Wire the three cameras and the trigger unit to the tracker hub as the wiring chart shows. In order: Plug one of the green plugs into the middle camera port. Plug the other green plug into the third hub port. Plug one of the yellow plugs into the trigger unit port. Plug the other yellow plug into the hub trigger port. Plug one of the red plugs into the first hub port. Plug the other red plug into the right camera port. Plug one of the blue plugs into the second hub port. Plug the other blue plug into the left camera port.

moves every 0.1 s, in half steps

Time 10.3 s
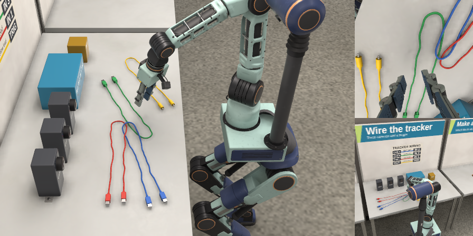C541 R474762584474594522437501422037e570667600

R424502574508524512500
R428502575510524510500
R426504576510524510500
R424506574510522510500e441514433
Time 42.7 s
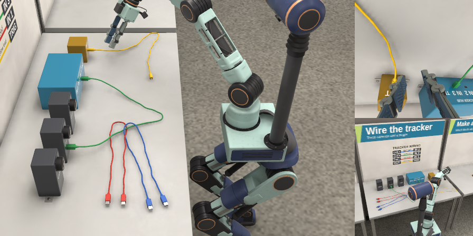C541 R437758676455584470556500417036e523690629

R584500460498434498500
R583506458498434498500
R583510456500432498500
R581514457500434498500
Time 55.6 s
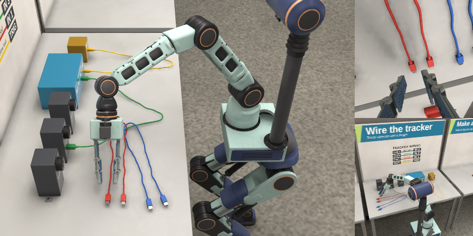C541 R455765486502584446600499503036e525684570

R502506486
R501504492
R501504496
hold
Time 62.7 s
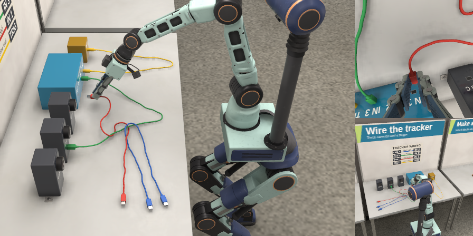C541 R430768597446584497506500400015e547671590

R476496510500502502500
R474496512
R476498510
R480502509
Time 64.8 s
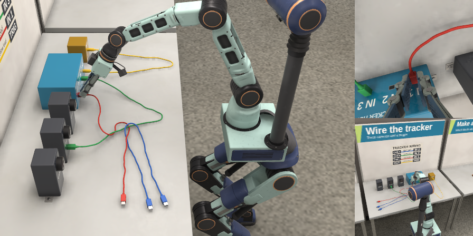C541 R418768600447585497505500400015e534676590

hold
R492500499
R504500501
R506500499
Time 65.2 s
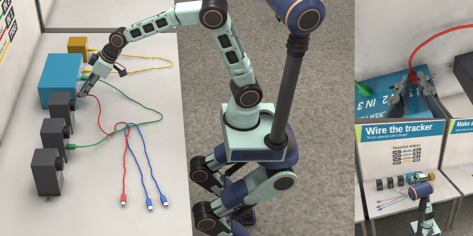C541 R418768600446584497505500400015e536675590

hold
hold
R502500500500500500521
R500500500
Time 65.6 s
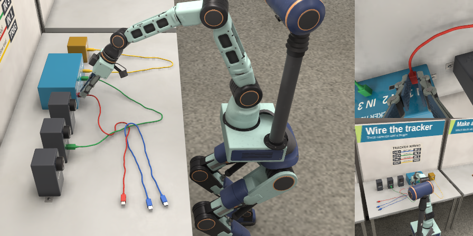C541 R418768600445583497505500400019e536675590

hold
hold
hold
R515486497
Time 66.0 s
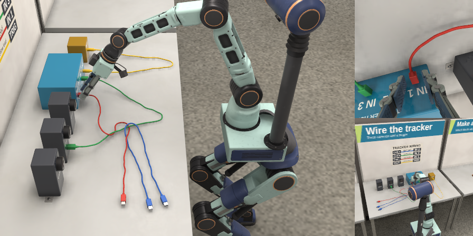C541 R418768599445583497505500400036e536675590

R530472489500498500500
R546462468500486500500
R555462445500472498500
R556468427500464498500
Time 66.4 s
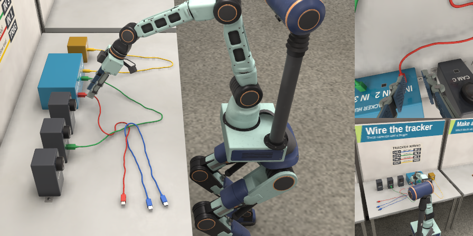C541 R428760591446583490519500402036e547671591

R554476414500462500500
R547488409500462498500
R543492404500460498500
R540496403498460498500
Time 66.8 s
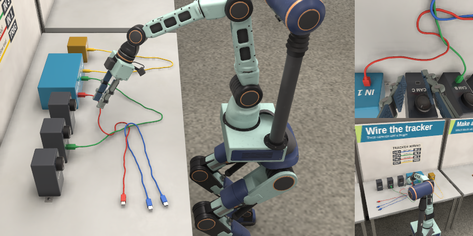C541 R439757570451584475546501411036e555669591

R540498401498460500500
R538500403500460500500
R536502401500460498500
R532504402498462498500
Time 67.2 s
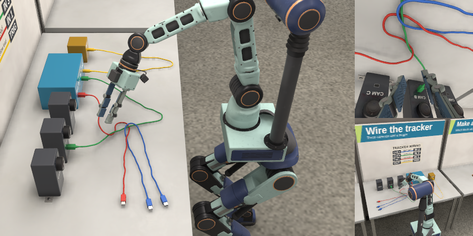C541 R447758549461584462570500429036e556669590

R532506400498462500500
R532506400500460500500
R534506402500460500500
R531506404498462500500
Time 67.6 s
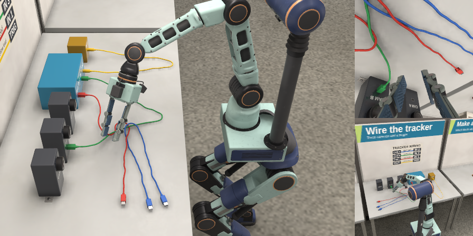C541 R454759527474584452588500453036e551670587

R534508402498462500500
R532510402500462500500
R532510402500462500500
R534512402500460500500
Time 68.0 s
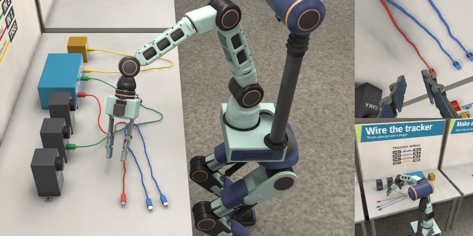C541 R461761505490584447598500481036e543673582

R531514406498462500500
R527514417498468500500e462524463
R520514432500474500500
R515512450500480500500
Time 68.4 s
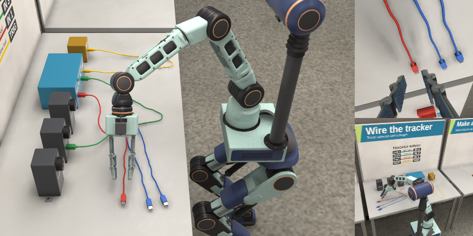C541 R466764488502584447600500504036e534678574

R510512469498488500500
R505510481
R504508489
R501504494
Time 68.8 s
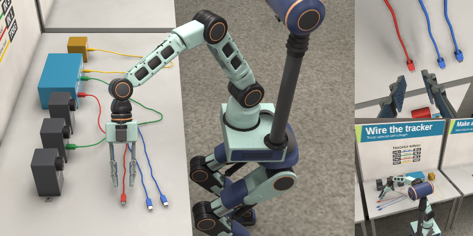C541 R467766485505584446600499508036e531680572

R500504498
hold
hold
R500500500500498500500
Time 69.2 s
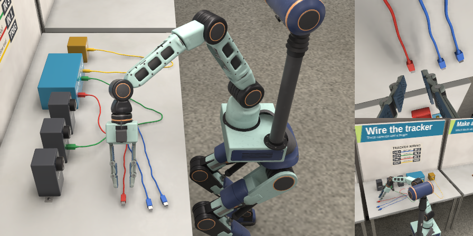C541 R467766484505584446600500508036e531680572

hold
hold
R497516493500502500500
R496532489
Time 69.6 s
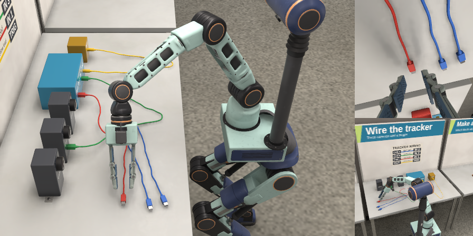C541 R467769484505584446600500508036e530681572

R498542489
R497540493
R499530496
R498520498
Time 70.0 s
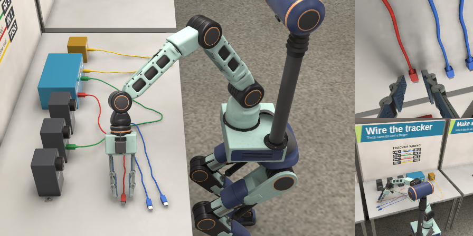C541 R467776482505584446600499508036e527683570

R500510500
R500506500
hold
R500502500
hold
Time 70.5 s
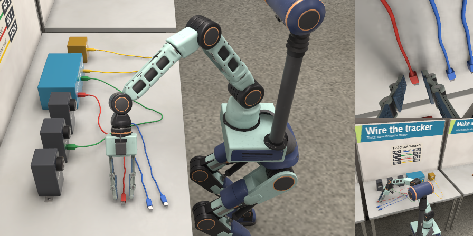C541 R467778482505584446600500508036e526683570

hold
R500500500502502500464
hold
R500498500500500500500
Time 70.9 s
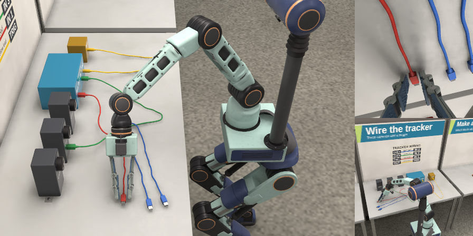C541 R467778482504584447600500507019e527683569

hold
R500500500
hold
hold
hold
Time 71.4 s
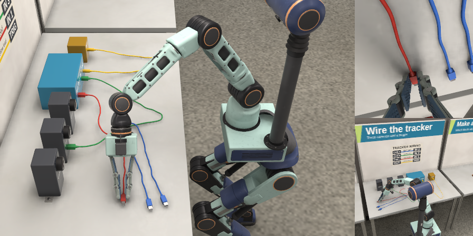C541 R467778482504584446600500507015e527683570

R499482504
R498460510500502500500
R496434520500514500500
R493416527500528500500
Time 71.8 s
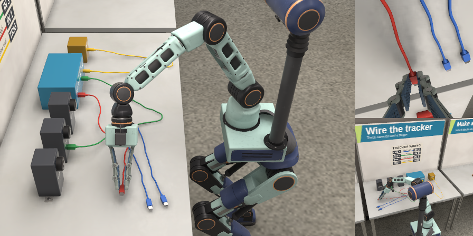C541 R466767485500584446600500499015e531680572

R490410535500534500500
R484412544500536500500
R480416553500538500500
R479420563502540500500
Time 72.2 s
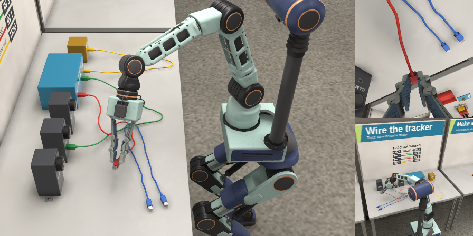C541 R462748496484584448596500471015e544673578

R474432568502538498500
R469440574500538498500
R466448579500538500500
R467454583500538500500
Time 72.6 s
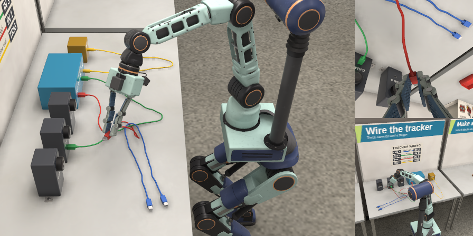C541 R456735512470584455583500445015e553670583

R466466587500538500500
R465476593502538500500
R467494594502538500500
R469514592500540500500
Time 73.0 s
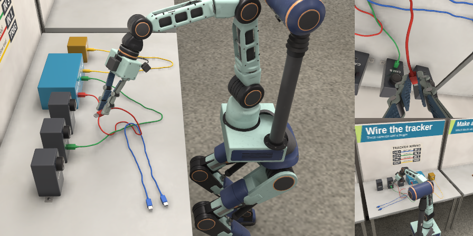C541 R448732533459584465564500423015e559668587

R477542585500540500500
R482560578502538500500
R484576568502538500500
R484582558502538500500
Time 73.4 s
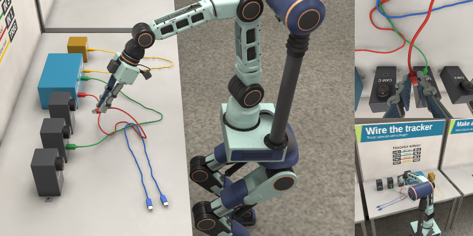C541 R444746549450584479539500408015e561668589

R479584551502538500500
R472582546500538500500
R465570534500534500500
R465556524500528500500
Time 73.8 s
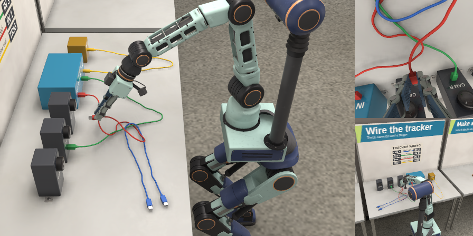C541 R438762558447584493513500401015e554669586

R471538515502518500500
R478524508502512500500
R485514503
R487510502500502500500
